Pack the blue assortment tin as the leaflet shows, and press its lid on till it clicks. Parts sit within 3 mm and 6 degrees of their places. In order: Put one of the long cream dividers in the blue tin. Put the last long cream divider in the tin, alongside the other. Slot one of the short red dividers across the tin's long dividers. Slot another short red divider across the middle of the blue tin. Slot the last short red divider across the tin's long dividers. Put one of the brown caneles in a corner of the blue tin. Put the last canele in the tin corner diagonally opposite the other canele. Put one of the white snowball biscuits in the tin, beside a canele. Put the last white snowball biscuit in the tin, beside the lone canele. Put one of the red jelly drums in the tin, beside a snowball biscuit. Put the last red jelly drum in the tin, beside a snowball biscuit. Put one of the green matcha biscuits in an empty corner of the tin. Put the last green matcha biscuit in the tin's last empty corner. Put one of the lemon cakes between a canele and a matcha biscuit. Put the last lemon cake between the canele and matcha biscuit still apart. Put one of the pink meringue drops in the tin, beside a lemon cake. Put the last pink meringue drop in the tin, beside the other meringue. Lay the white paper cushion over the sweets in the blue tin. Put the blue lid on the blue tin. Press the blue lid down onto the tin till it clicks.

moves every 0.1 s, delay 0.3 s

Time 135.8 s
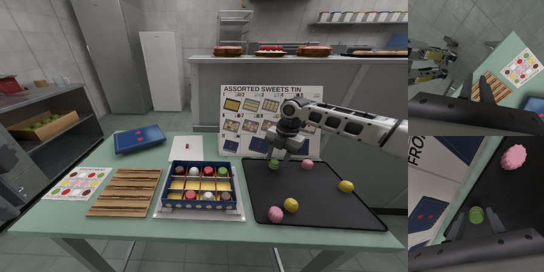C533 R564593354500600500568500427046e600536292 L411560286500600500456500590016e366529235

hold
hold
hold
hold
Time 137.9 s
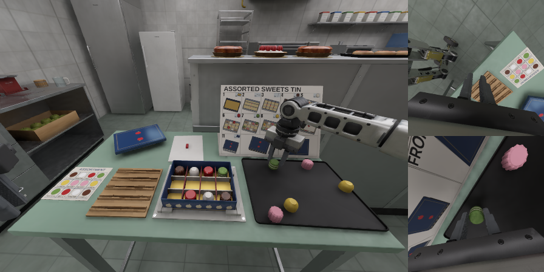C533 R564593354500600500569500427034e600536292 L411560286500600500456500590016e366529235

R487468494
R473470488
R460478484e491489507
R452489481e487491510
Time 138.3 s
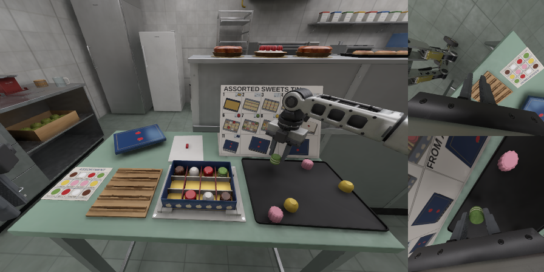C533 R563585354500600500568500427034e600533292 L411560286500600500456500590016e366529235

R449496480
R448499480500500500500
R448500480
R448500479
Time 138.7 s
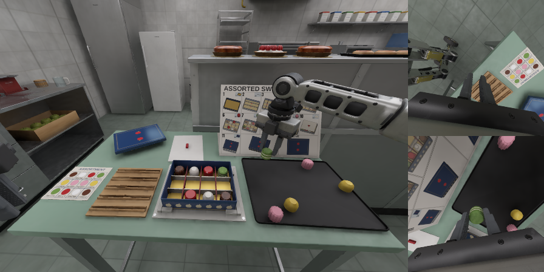C533 R548575348500600500568500427034e596529295 L411559286500600500456500590016e366529235

R449500479
R449500479
R449500479e466496514
R449500480e462494513
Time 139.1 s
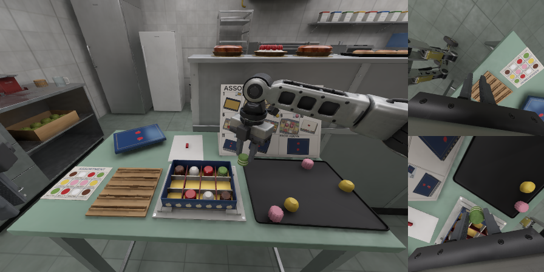C533 R525575339501600500568500427034e586528302 L411559286500600500456500590016e366529235

R449500480
R449500480
R450501480
R452503481
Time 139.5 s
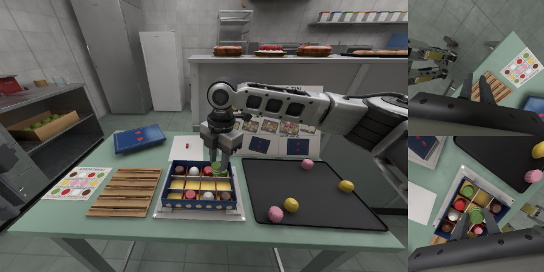C533 R503575330501600500568499427034e571527308 L411560286500600500456500590016e366529235

R461507484
R471511488
R485515494
R495519498e497506500
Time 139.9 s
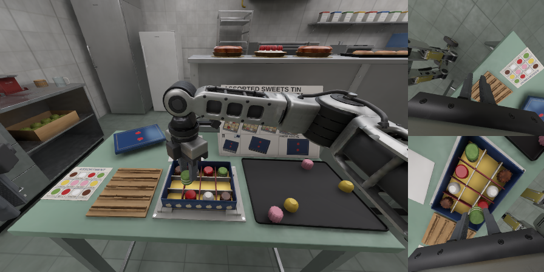C533 R481576321501600500568499427034e552528311 L411560286500600500456500590016e366529235

R500517500
R501511500
R500506500
hold
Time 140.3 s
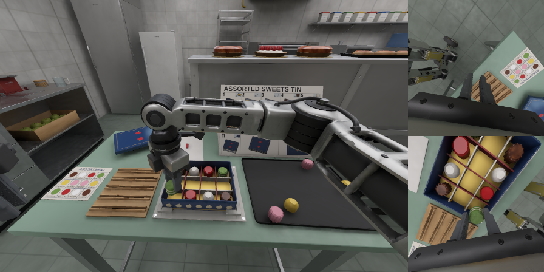C533 R474582318500600500568500427034e545530311 L411560286500600500456500590016e366529235

hold
hold
R501507500
R501514500500501500500
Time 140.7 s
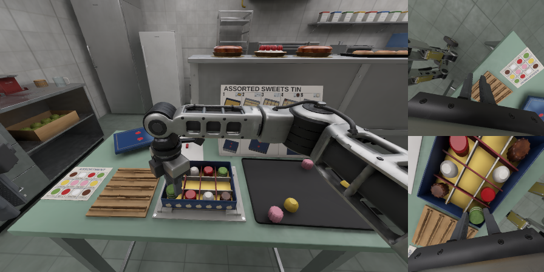C533 R474585318500600500568500427034e545532311 L411560286500600500456500590016e366529235

R500515500
R500512500
R500507500
hold
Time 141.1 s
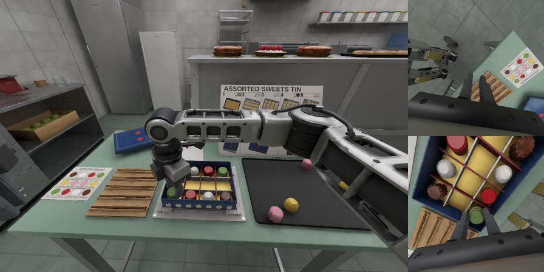C533 R474589318500600500568500427034e545533311 L411560286500600500456500590016e366529235

hold
R500500500500500500514
R500500500500500500504
R500499500
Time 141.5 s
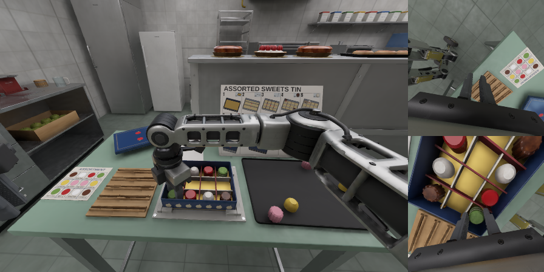C533 R474592318500600500568500427034e545535311 L411560286500600500456500590016e366529235

R500495500
R500490500
R500481500
R502474500500499500500
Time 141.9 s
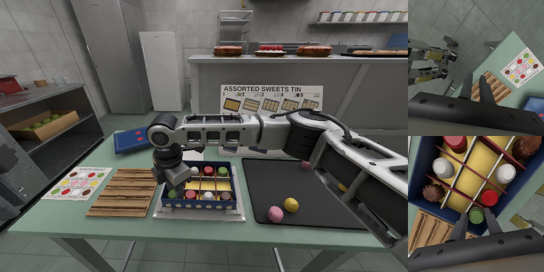C533 R474591318500600500568500427038e545535311 L411560286500600500456500590016e366529235

R517476498500495500500
R534484497500489500500
R545491497500483500500e546493497
R549496496500478500509 Le500500500
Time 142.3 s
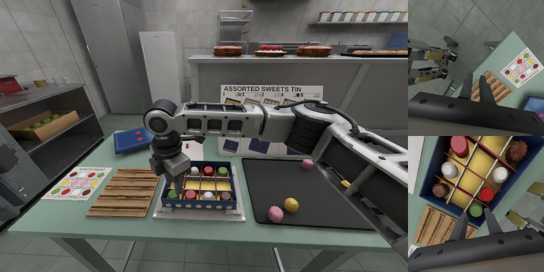C533 R475583317500600500569500428038e546531311 L411560286500600500456500590016e366529235

R550498496500476500500
R550499496500476500500
R551502497499476499500
R551501498499476499500
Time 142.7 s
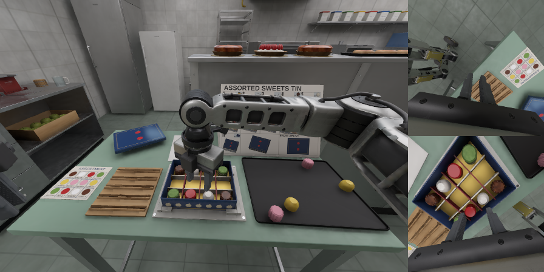C533 R494579316499600501586501449047e564528310 L411559286500600500456500590016e366529235

R551501497500476499500
R551500496500476500500
R552500496499476500500
R552501496499477499500
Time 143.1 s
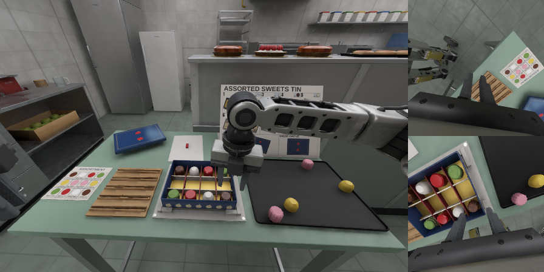C533 R516579315499600500598501482047e585530303 L411560286500600500456500590016e366529235

R551504496500477499500
R549508496500476499500
R544516496500478499500
R536521497500482500500
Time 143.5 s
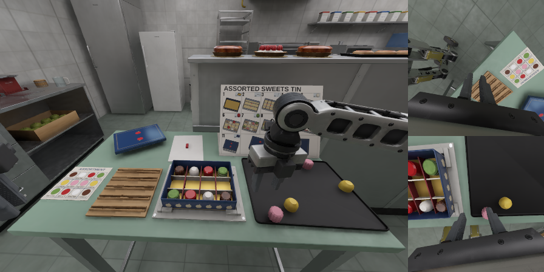C533 R539579313499600500598501517047e604532289 L411560286500600500456500590016e366529235

R524518498500490500500
R514512499500496499500
R506506500
hold
